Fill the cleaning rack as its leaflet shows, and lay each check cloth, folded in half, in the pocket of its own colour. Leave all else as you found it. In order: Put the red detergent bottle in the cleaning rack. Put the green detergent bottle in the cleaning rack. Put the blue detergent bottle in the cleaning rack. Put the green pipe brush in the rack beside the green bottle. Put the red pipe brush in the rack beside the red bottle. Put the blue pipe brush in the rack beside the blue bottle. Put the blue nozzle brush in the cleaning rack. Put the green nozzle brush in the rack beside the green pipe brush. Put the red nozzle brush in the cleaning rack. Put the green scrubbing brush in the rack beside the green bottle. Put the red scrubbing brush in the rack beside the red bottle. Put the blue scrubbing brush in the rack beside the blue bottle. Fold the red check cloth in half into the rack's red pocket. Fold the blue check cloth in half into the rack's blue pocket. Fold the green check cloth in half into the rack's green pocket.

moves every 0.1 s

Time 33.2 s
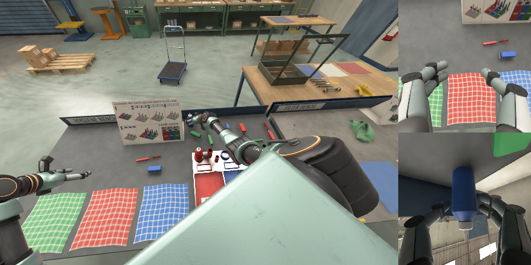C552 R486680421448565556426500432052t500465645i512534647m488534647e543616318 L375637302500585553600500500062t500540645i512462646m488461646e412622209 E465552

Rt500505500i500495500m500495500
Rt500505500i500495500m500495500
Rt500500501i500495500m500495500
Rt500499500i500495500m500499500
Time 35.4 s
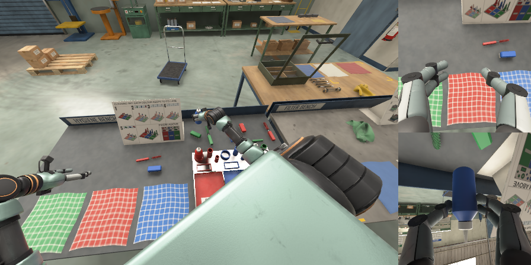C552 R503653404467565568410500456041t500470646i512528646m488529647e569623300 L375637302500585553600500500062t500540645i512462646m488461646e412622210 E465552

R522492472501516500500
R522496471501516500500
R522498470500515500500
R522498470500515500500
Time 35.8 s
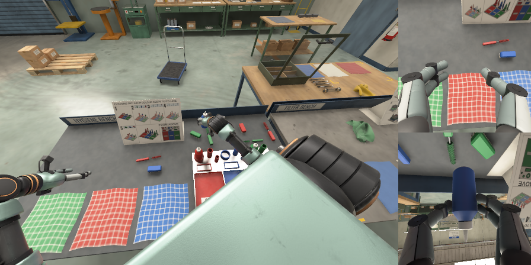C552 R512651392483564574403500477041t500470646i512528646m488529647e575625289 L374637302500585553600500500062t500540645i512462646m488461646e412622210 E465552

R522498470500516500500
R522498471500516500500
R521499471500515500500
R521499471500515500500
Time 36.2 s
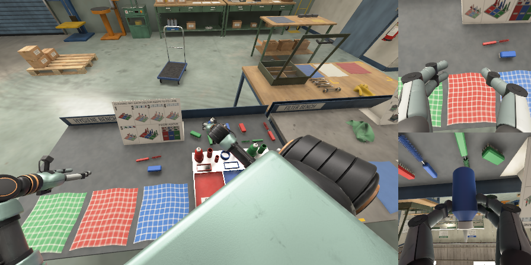C552 R522651380500564577400500500041t500470646i512528646m488529647e576626279 L374637302500585553600500500062t500540645i512462646m488461646e412622210 E465552

R522499471500516500500
R522498471500516500500
R522499470500516500500
R522501470500515499500
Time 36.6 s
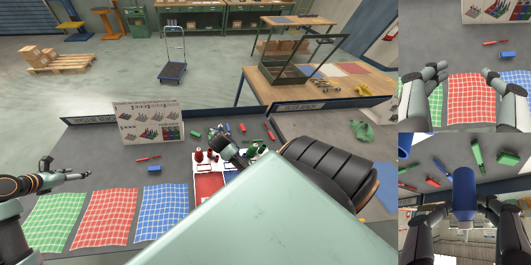C552 R532650368517565574403500523041t500470646i512528646m488529647e575627267 L374637302500585553600500500062t500540645i512462646m488461646e412622210 E465552

R522504471500515499500
R522512472500515500500
R520520475500513500500
R515527480500510500500
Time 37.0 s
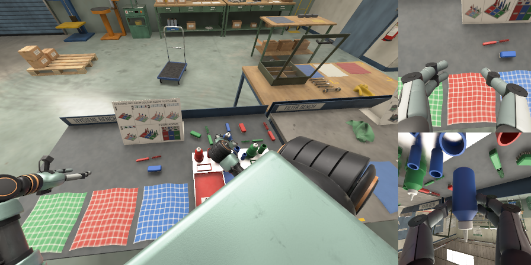C552 R541656357532565569409500542041t500470646i512528646m488529647e573627255 L374637302500585553600500500062t500540645i512462646m488461646e412622210 E465552

R509527488500506500500
R504522494500503500500
R502514497
R501507498
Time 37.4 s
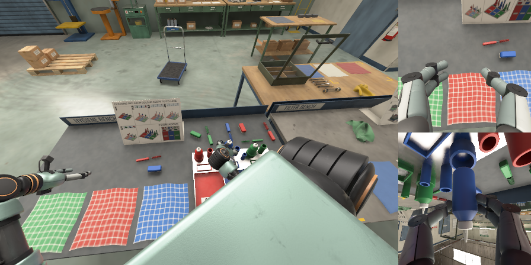C552 R544665353536565567412500548041t500470646i512528646m488529647e571627251 L374637302500585553600500500062t500540645i512462646m488461646e412622210 E465552

hold
hold
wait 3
R501499500
hold
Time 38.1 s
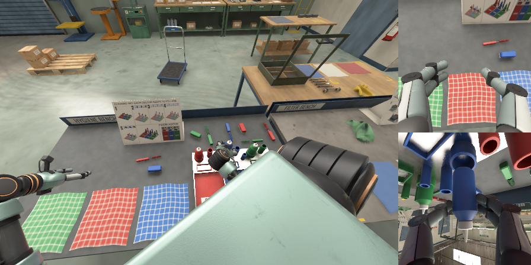C552 R544666353536565567412500548041t500470646i512528646m488529647e571627251 L374637302500585553600500500062t500540645i512462646m488461646e412622210 E465552

R501499500
hold
hold
R500499499
R500501499
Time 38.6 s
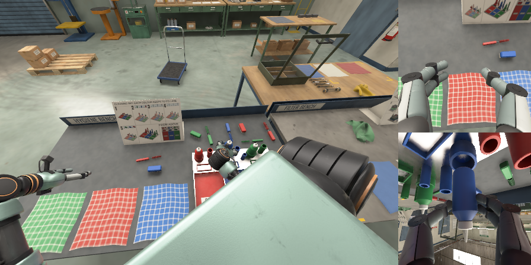C552 R544666354536565567412500548041t500470646i512528646m488529647e571627251 L374637302500585553600500500062t500540645i512462646m488461646e412622210 E465552

R500504498
R500505498
R500505498
R500505499
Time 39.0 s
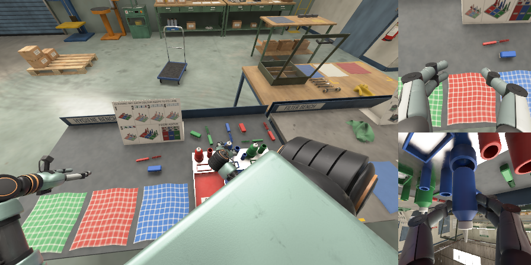C552 R543668353536565567412500548041t500470646i512528646m488529647e570627251 L374637302500585553600500500062t500540645i512462646m488461646e412622210 E465552

R501505499
R501504499
R501505499
R500505499
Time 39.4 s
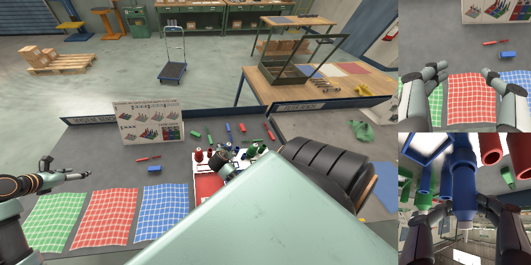C552 R543671353536565567412500548041t500470646i512528646m488529647e570627251 L374637302500585553600500500062t500540645i512462646m488461646e412622210 E465552

R500504499
R501504499
R501505499
R501505499
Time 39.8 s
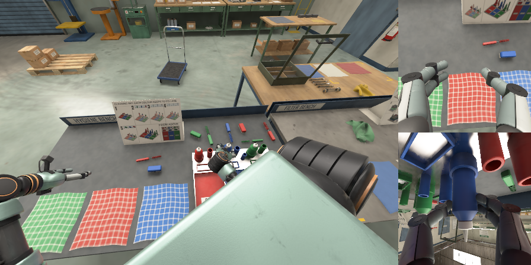C552 R544673353536565567412500548041t500470646i512528646m488529647e570627251 L374637302500585553600500500062t500540645i512462646m488461646e412622210 E465552

R500504500
R500505500
R501505499
R501505499
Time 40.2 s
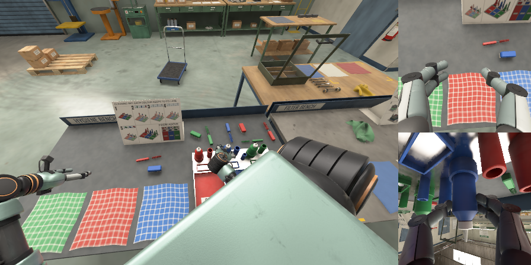C552 R543676353536565567412500548041t500470646i512528646m488529647e569627251 L374637302500585553600500500062t500540645i512462646m488461646e412622210 E465552

R501504499
R501504499
R501504499
R500504500
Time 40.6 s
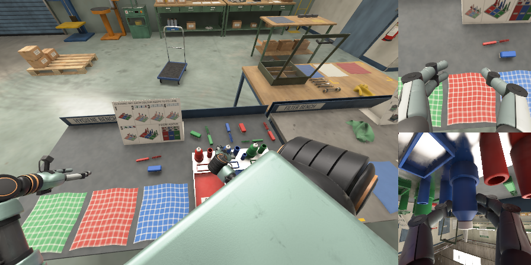C552 R544678353536565567412500548041t500470646i512528646m488529647e569627251 L374637302500585553600500500062t500540645i512462646m488461646e412622210 E465552

R500503500
R501503499
R501499499
hold
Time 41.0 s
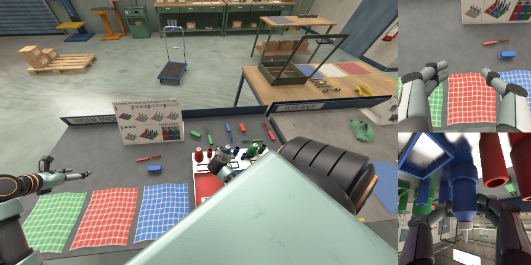C552 R543679354536564567412500547041t500470646i512528646m488529647e569627251 L374637302500585553600500500062t500540645i512462646m488461646e412622211 E465552

hold
hold
hold
hold
Rt500511497i500493499m500492499
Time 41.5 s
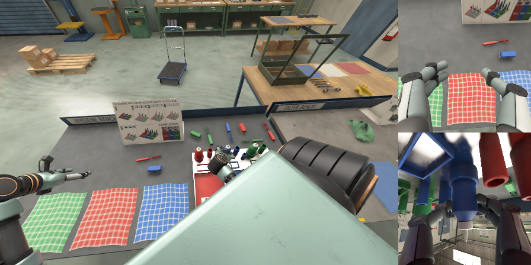C552 R543679353536565567412500548041t500470646i512528646m488529647e569627251 L374637302500585553600500500062t500540645i512462646m488461646e412622210 E465552

Rt500504499i500498499m500497499
Rt500499500i500501500m500501500
Rt500498500i500502500m500502500
Rt500497500i500503500m500503500
Rt500496500i500504500m500504500
Rt500494500i500507500m500506500
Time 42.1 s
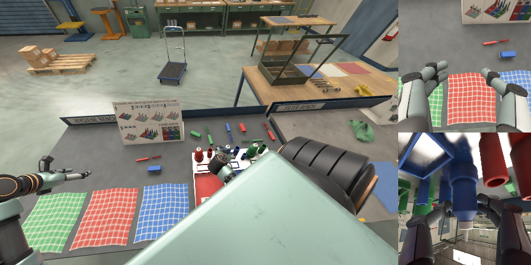C552 R543679353536565567412500548048t500467646i512531646m488532647e569627251 L374637302500585553600500500062t500540645i512462646m488461646e412622210 E465552

hold
hold
hold
hold
hold
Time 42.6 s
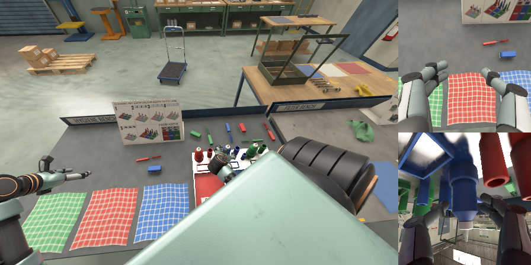C552 R543679353536565567412500548058t500462646i512537646m488537647e569627251 L374637302500585553600500500062t500540645i512462646m488461646e412622210 E465552

R498493494
R495485489
R492477484
R491470482499499501500
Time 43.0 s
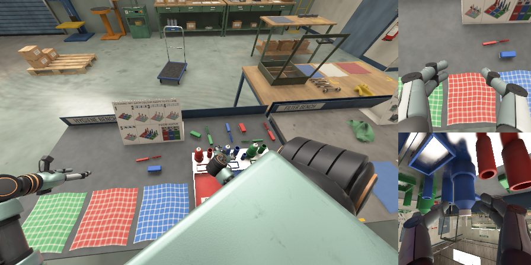C552 R541672348536565567412500547058t500462646i512537646m488537647e566626246 L374637302500585553600500500062t500540645i512462646m488461646e412622210 E465552

R493463484497496501500
R495458490495494502500
R498459499492492503500
R498464507491490504500
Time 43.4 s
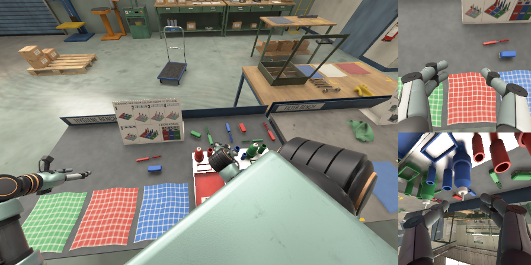C552 R538655346527572564408501538058t500462646i512537646m488537647e568625244 L374637302500585553600500500062t500540645i512462646m488461646e412622211 E465552

R495473515490488503500
R493485521489488502500
R491491525489488502500
R489495526489488502500
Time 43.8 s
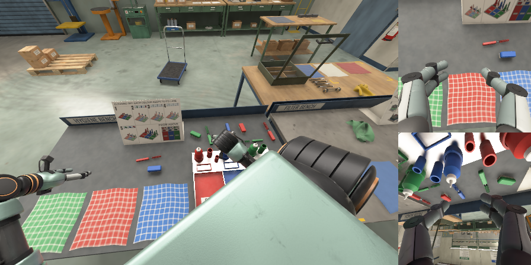C552 R534649354514582556402502521058t500462646i512537646m488537647e584623270 L374637302500585553600500500062t500540645i512462646m488461646e412622210 E465552

R489497527489489502500
R489497527489489501500
R488497527489488502500
R488499526490488502500
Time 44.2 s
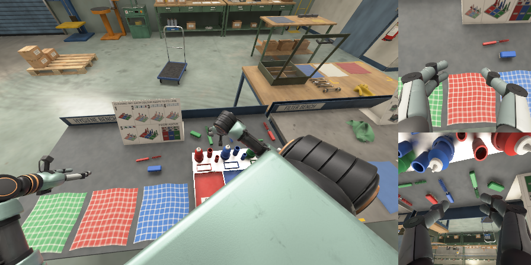C552 R529649366504590544400502504058t500462646i512537646m488537647e588617292 L374637302500585553600500500062t500540645i512462646m488461646e412622210 E465552

R489503526490489502500
R489508526489489501500
R491517525488490500500
R493526523488491499500
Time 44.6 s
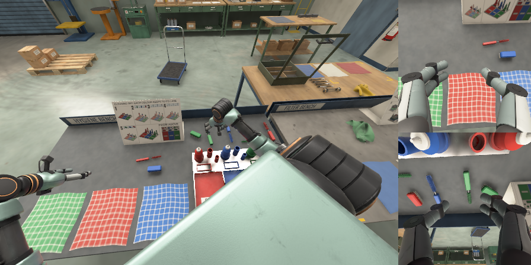C552 R524655377497596527401501488058t500462646i512537646m488537647e580617303 L374637302500585553600500500062t500540645i512462646m488461646e412622210 E465552

R494534518490492499500
R495539513493494499500
R498538506496497500500
R499532501498498500500
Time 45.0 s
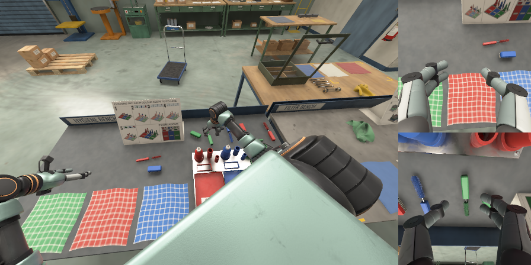C552 R523671382497598517402500481058t500462646i512537646m488537647e569620305 L375637302500585553600500500062t500540645i512462646m488461646e412622209 E465552

R500522499
R500514499
R500507499
hold
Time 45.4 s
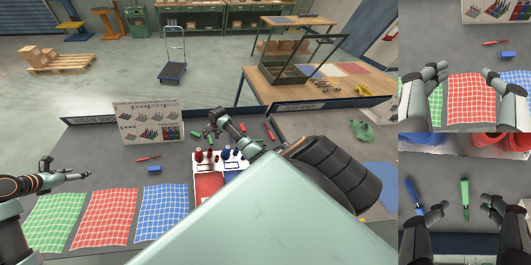C552 R522677382497598517402500480058t500462646i512537646m488537647e567622304 L374637302500585553600500500062t500540645i512462646m488461646e412622210 E465552

R501499499
hold
hold
hold
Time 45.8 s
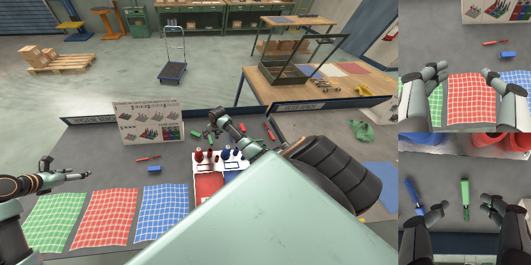C552 R523677382497598517402500480058t500462646i512537646m488537647e567622304 L374637302500585553600500500062t500540645i512462646m488461646e412622210 E465552

R500503500t500505500i500495500m500495500
R500509501
R500514502t500505500i500495500m500495500
R500517502i500499500m500498500
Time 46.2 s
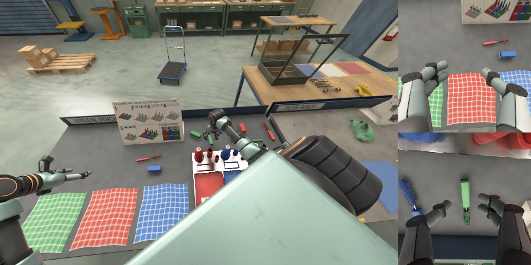C552 R523680383497598517402500480049t500466646i512533646m488533647e565622304 L374637302500585553600500500062t500540645i512462646m488461646e412622210 E465552

R500519502t500507499i500495499m500495499
R500520502t500503500i500498500m500498500
R500519503t500499500m500499500
R500518503t500498500
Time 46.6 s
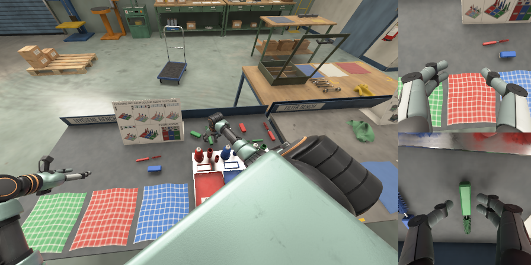C552 R522690384497599517402500480044t500469645i512530646m488530647e562623304 L375637302500585553600500500062t500540645i512462646m488461646e412622210 E465552

R499514502
R500509500
R501503500501501500500
R501500499
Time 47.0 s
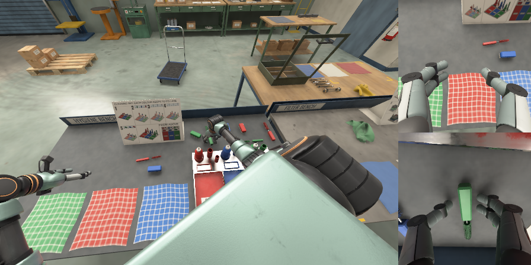C552 R522694385497598518402500481044t500469645i512530646m488530647e560623304 L375637302500585553600500500062t500540645i512462646m488461646e412622210 E465552

R500499499500500500500
R500499499
hold
Rt500504500i500496500m500496500
Ri500495500m500495500
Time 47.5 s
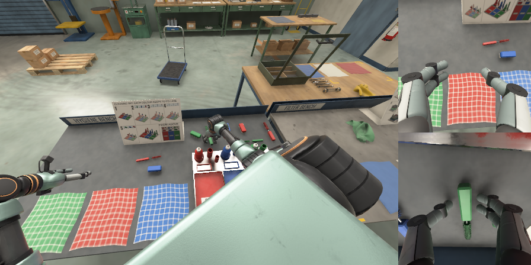C552 R522694385497598517402500481043t500470645i512530646m488529647e560623304 L375637302500585553600500500062t500540645i512462646m488461646e412622210 E465552

Rt500504500m500495500
Rt500504500i500495500m500495500
Rt500504500i500495500m500495500
Rt500504500m500495500
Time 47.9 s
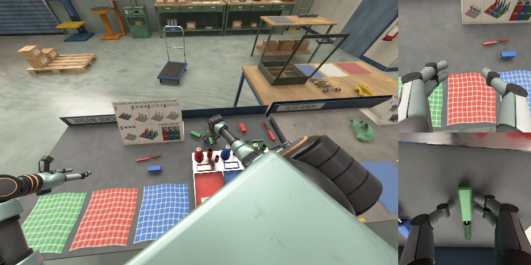C552 R522694385497598517402500481031t500475645i512523646m488523647e560623304 L375637302500585553600500500062t500540645i512462646m488461646e412622210 E465552

Rt500504500i500495500m500495500
Rt500504500i500496500m500495500
Rt500504500i500496500m500495500
Rt500504500i500495500m500495500
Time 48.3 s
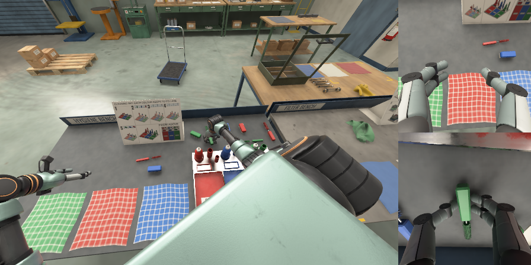C552 R522694385497598517402500481021t500480645i512519646m488518647e560623304 L375637302500585553600500500062t500540645i512462646m488461646e412622210 E465552

Rt500504500m500499500
Rt500499500i500495500
Rt500504499i500498499m500496499
Rt500510496i500494497m500491497
Rt500516493i500490495m500487495
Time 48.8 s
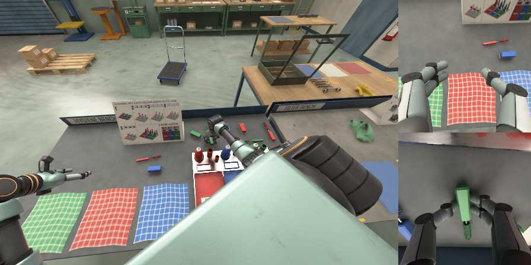C552 R522694385497598517402500481018t500481645i512516646m488516647e560623304 L375637302500585553600500500062t500540645i512462646m488461646e412622210 E465552

Rt500516493i500489496m500487495
Rm500487495
Rt500515494
Ri500489496
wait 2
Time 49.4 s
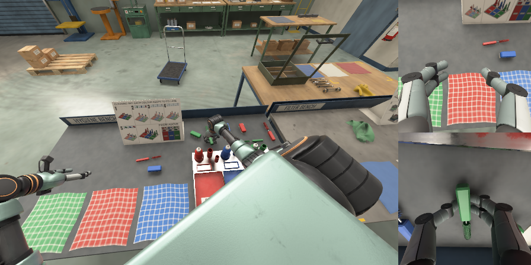C552 R522694385497598517402500481017t500482645i512516646m488516647e560623304 L375637302500585553600500500062t500540645i512462646m488461646e412622210 E465552

R501488499
R500476500
R500464501
R500456500500501501500
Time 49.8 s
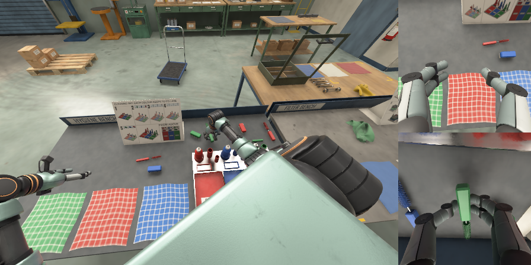C552 R522683385497598518402500481017t500482645i512516646m488516647e562622305 L375637302500585553600500500062t500540645i512462646m488461646e412622210 E465552

R497449498501504504500
R494449496501507506500
R491459492502510509500
R489470490502513512500
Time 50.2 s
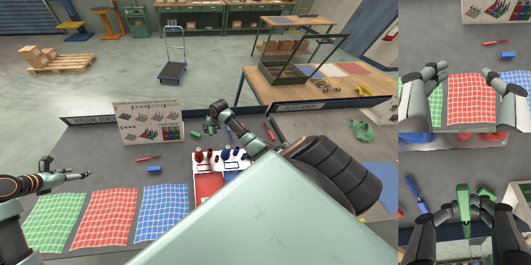C552 R519664383489597521401490492017t500482645i512516646m488516647e570619307 L375637302500585553600500500062t500540645i512462646m488461646e412622210 E465552

R488475488502514513500
R487477488502514514500
R487479488501514514500
R488481488500514514500
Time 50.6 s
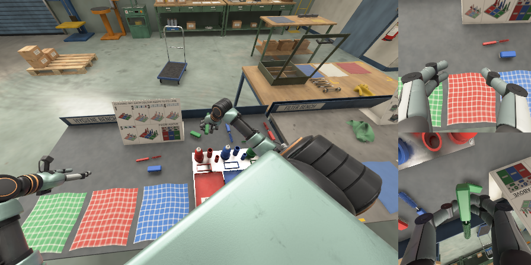C552 R513655379475593527405471513017t500482645i512516646m488516647e578617305 L374637302500585553600500500062t500540645i512462646m488461646e412622210 E465552

R488481489499513514500
R488481489499513514500
R489482489498513514500
R489483488498513515500
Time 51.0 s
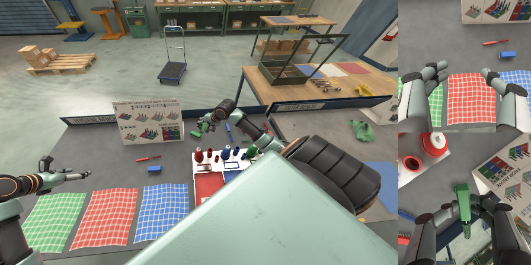C552 R507647374462587531418453531017t500482645i512516646m488516647e586614304 L374637302500585553600500500062t500540645i512462646m488461646e412622210 E465552

R489483489497512515500
R489484490496512515500
R489486490496512514500
R488486489496511515500
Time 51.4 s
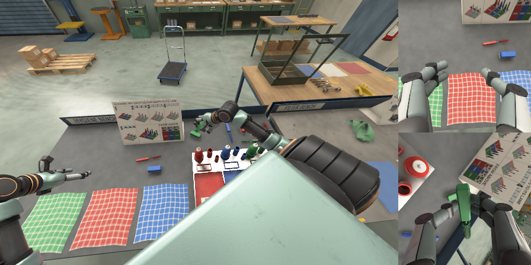C552 R502641370450579535437439548017t500482645i512516646m488516647e593610302 L374637302500585553600500500062t500540645i512462646m488461646e412622210 E465552

R489486489495511515500
R490487489494511515500
R489487489494511515500
R489488489494510515500
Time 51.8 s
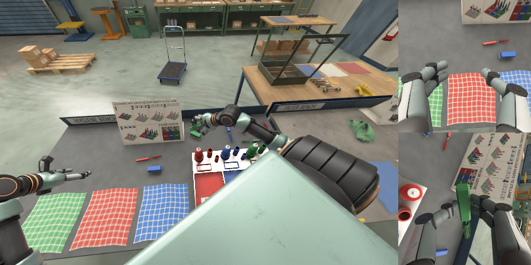C552 R497635366439570537460432562017t500482645i512516646m488516647e597606301 L374637302500585553600500500062t500540645i512462646m488461646e412622210 E465552

R489489490493510515500
R489490490493510515500
R490491490493510515500
R489490490492509515500
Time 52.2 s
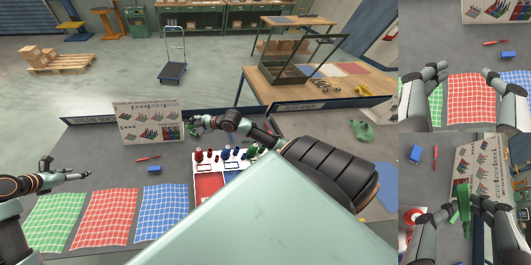C552 R492631363430560540485434573017t500482645i512516646m488516647e599606298 L374637302500585553600500500062t500540645i512462646m488461646e412622210 E465552

R490491490492508515500
R489491490492508515500
R490492490491508515500
R490493490491508515500
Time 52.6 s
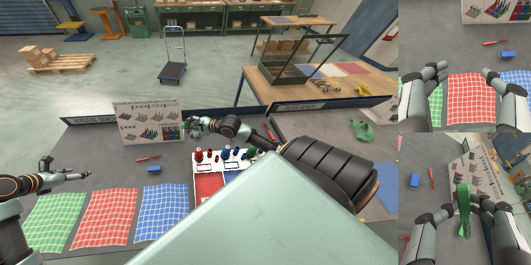C552 R487628359423549542509444582017t500482645i512516646m488516647e598610293 L374637302500585553600500500062t500540645i512462646m488461646e412622210 E465552

R490494490491508515500
R489494489490507515500
R489493490490507515500
R490493490490507515500
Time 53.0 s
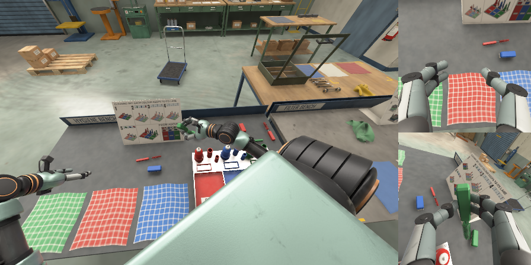C552 R482625355418537544529460587017t500482645i512516646m488516647e594616285 L374637302500585553600500500062t500540645i512462646m488461646e412622210 E465552

R490494490490506515500
R490495490490506515500
R490496491490506515500
R490495491490505515500
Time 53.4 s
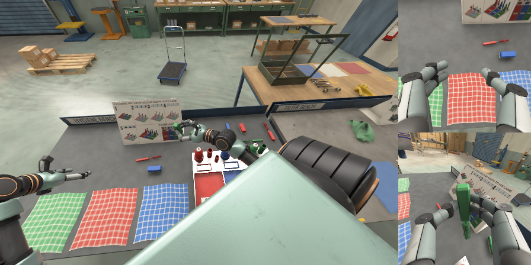C552 R477623352416526547543482588017t500482645i512516646m488516647e587622274 L374637302500585553600500500062t500540645i512462646m488461646e412622210 E465552

R491495491491504514500
R493496492492504511500
R495497494494503508500
R497498496496502506500
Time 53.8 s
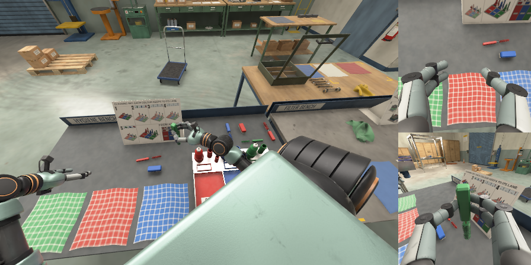C552 R475622349415519549549497587017t500482645i512516646m488516647e580626265 L374637302500585553600500500062t500540645i512462646m488461646e412622210 E465552

R499499498
hold
hold
B500497497
